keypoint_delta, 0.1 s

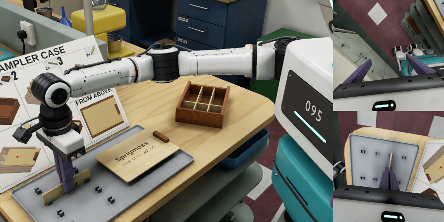R -232 608 640, 0 100 0, -72 0 69, 3. L 229 307 237, 0 100 0, -23 0 97, 128. Base. Camera 638, 1 53 85, 100 -1 0

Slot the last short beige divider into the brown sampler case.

R500480500497500503503500497 B500500500
